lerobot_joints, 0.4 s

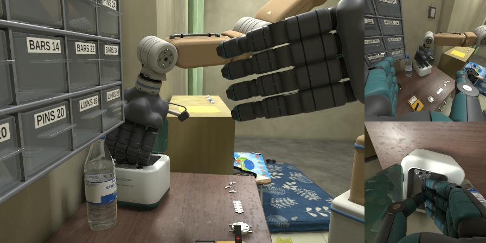R joints 46 16 41 0 -77 -46, 687 -386 116, 16 -28 -95, 67 73 -10, 0, tips 0 -10 179, 43 12 183, 14 12 183, -14 11 183, -43 11 183. L joints 41 13 60 89 -84 16, 639 13 342, 6 -97 -24, -99 -9 10, 156, tips 0 97 180, 43 -93 183, 14 -93 183, -14 -93 183, -43 -93 183. Torso joints 648. Camera 1039 292 361, -60 -77 -20, -79 61 0
{"right_j1.pos": 46.0, "right_j2.pos": 16.3, "right_j3.pos": 41.0, "right_j4.pos": -0.1, "right_j5.pos": -77.2, "right_j6.pos": -46.3, "right_grip.pos": 0, "right_thumb_x.pos": 0.0, "right_thumb_y.pos": -10.1, "right_thumb_z.pos": 179.3, "right_index_x.pos": 42.7, "right_index_y.pos": 11.5, "right_index_z.pos": 183.4, "right_middle_x.pos": 14.2, "right_middle_y.pos": 11.6, "right_middle_z.pos": 183.5, "right_ring_x.pos": -14.2, "right_ring_y.pos": 11.5, "right_ring_z.pos": 183.4, "right_little_x.pos": -42.7, "right_little_y.pos": 11.5, "right_little_z.pos": 183.4, "left_j1.pos": 40.5, "left_j2.pos": 13.3, "left_j3.pos": 59.5, "left_j4.pos": 89.1, "left_j5.pos": -83.8, "left_j6.pos": 16.4, "left_grip.pos": 100, "left_thumb_x.pos": 0.0, "left_thumb_y.pos": 96.6, "left_thumb_z.pos": 180.2, "left_index_x.pos": 42.7, "left_index_y.pos": -93.4, "left_index_z.pos": 183.4, "left_middle_x.pos": 14.2, "left_middle_y.pos": -93.4, "left_middle_z.pos": 183.4, "left_ring_x.pos": -14.2, "left_ring_y.pos": -93.4, "left_ring_z.pos": 183.4, "left_little_x.pos": -42.7, "left_little_y.pos": -93.4, "left_little_z.pos": 183.4, "t1.pos": 647.9}

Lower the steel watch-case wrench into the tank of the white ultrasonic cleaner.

{"right_j1.pos": 45.6, "right_j2.pos": 16.2, "right_j3.pos": 41.9, "right_j4.pos": -0.2, "right_j5.pos": -77.7, "right_j6.pos": -46.3, "right_grip.pos": 0, "right_thumb_x.pos": 0.0, "right_thumb_y.pos": -7.1, "right_thumb_z.pos": 177.3, "right_index_x.pos": 42.7, "right_index_y.pos": 9.5, "right_index_z.pos": 182.4, "right_middle_x.pos": 14.2, "right_middle_y.pos": 9.6, "right_middle_z.pos": 182.5, "right_ring_x.pos": -14.2, "right_ring_y.pos": 9.5, "right_ring_z.pos": 182.4, "right_little_x.pos": -42.7, "right_little_y.pos": 9.5, "right_little_z.pos": 182.4, "left_j1.pos": 40.5, "left_j2.pos": 13.3, "left_j3.pos": 59.5, "left_j4.pos": 89.1, "left_j5.pos": -83.8, "left_j6.pos": 16.4, "left_grip.pos": 100, "left_thumb_x.pos": 0.0, "left_thumb_y.pos": 96.6, "left_thumb_z.pos": 180.2, "left_index_x.pos": 42.7, "left_index_y.pos": -93.4, "left_index_z.pos": 183.4, "left_middle_x.pos": 14.2, "left_middle_y.pos": -93.4, "left_middle_z.pos": 183.4, "left_ring_x.pos": -14.2, "left_ring_y.pos": -93.4, "left_ring_z.pos": 183.4, "left_little_x.pos": -42.7, "left_little_y.pos": -93.4, "left_little_z.pos": 183.4, "t1.pos": 647.9}
